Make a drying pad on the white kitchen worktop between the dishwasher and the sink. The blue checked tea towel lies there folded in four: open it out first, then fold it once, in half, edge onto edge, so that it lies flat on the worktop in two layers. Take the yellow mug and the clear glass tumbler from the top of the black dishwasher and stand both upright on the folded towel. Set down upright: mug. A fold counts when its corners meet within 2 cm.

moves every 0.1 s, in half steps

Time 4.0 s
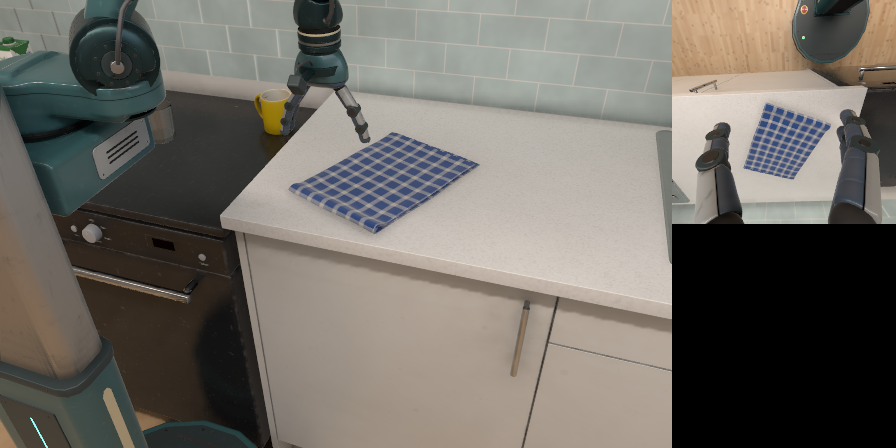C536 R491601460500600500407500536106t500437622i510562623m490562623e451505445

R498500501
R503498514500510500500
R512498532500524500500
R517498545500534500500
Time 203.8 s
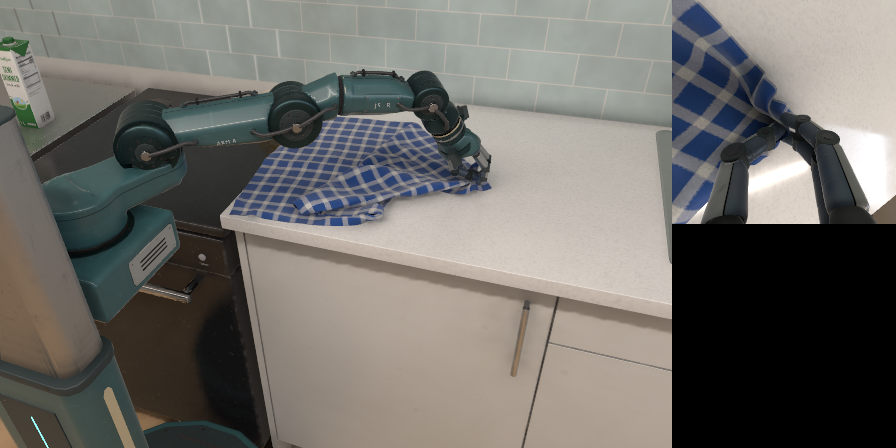C536 R562651504551584518583457464000t500494620i510503623m490500622e477605483

Rt500489501i500513500m500516501
Rt500483503i500518501m500521502
Rt500481502i500519501m500520501
Rt500489501i500511500m500512500
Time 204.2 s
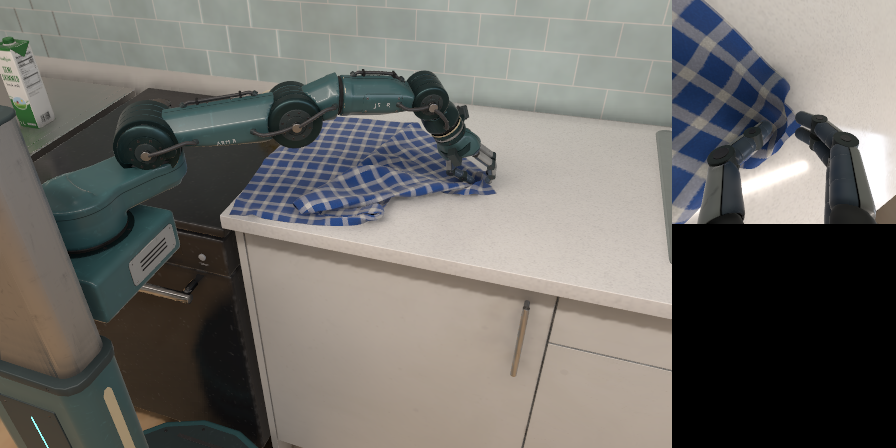C536 R562651504551584518583457464027t500478622i510520623m490520623e476605483

Rt500497500i500504500m500504500
hold
hold
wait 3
R499500496499502498500
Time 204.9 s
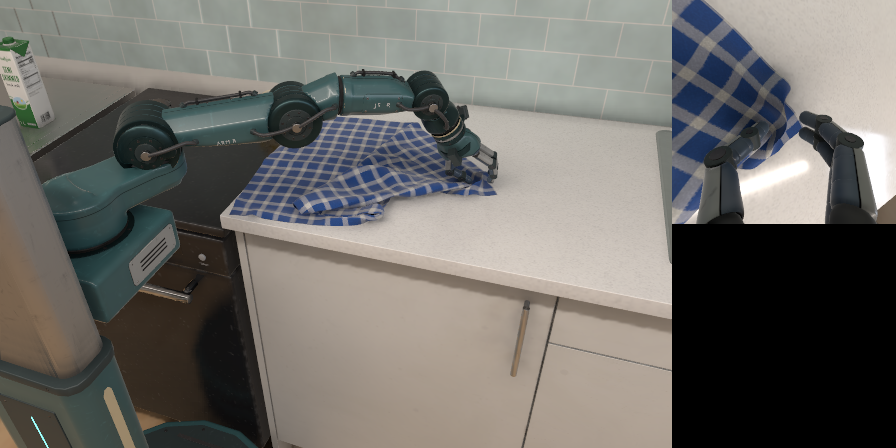C536 R562651504551584518583457464030t500477622i510522623m490522623e476605483

R501506491
R509506490502504495500
R524502489506504487500
R534498489507504480500
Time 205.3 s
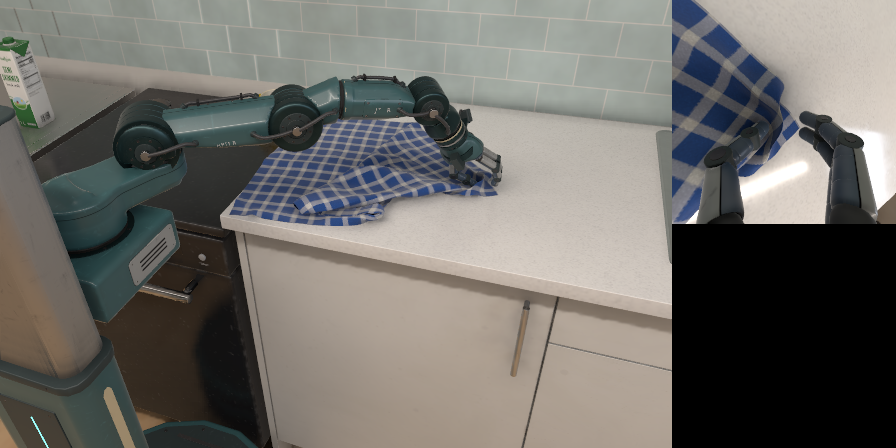C536 R565653502555581518580454461030t500477622i510522623m490522623e477607482

R540498487508506476500e503512492
R539496489510506475500
R537492490510504475500
R526470494509504479500
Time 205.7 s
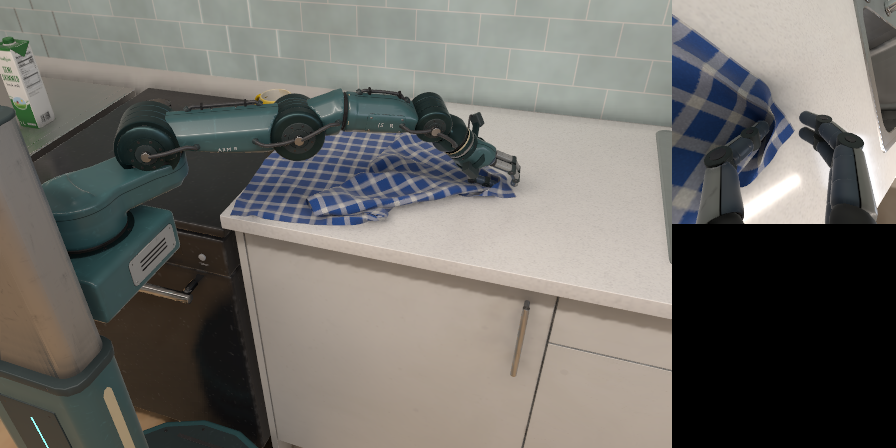C536 R574652500569569521570444455030t500477622i510522623m490522623e478610480

R506434500
R493430503
R492460501499500498500
hold
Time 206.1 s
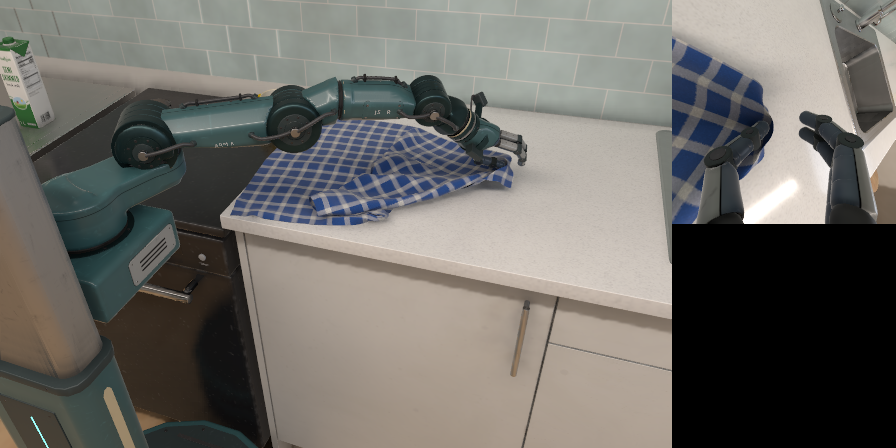C536 R575641501573565521566441453030t500477622i510522623m490522623e477606480

hold
hold
hold
hold
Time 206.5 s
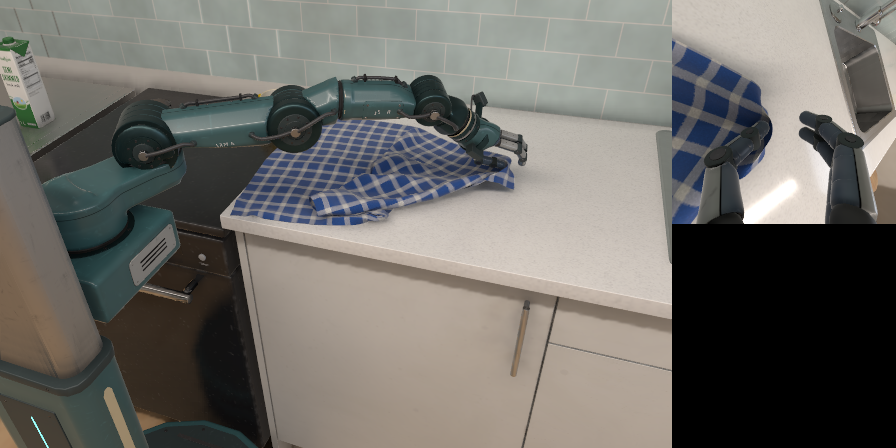C536 R575641500573565521566441453030t500477622i510522623m490522623e477606480

hold
hold
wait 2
R484474504501502502500t500493500i500507500m500507500
R469454514501504504500t500485500i500515500m500515500
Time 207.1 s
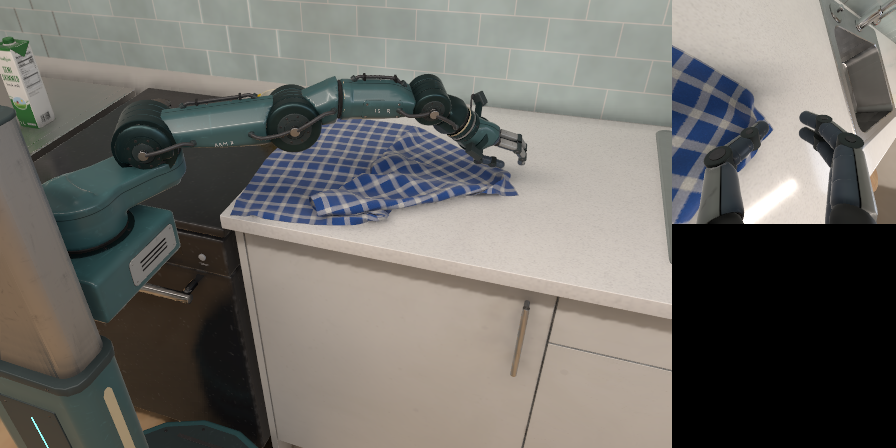C536 R574639501572566521566442453032t500476622i510523623m490523623e476605481

R449454530502512512500t500477500i500522500m500523500
R436468544505520519500t500473500i500526500m500526500e465468541
R429484551507526523500i500521500m500522500e462478547
R431494550506528526500t500487499i500514499
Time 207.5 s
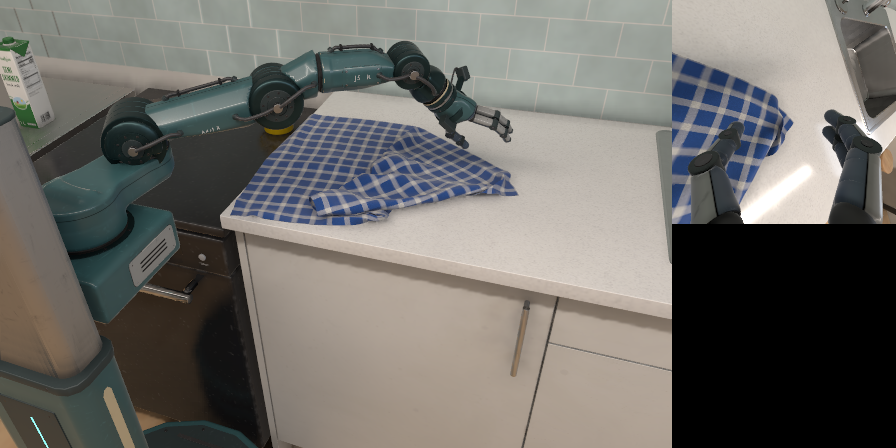C536 R562633509566573515566452442088t500448623i510550624m490551624e468598489

R433498549506528526500t500493499m500506499
R435500549506528526500
R433500549506526526500t500499500
R434502547506526528500
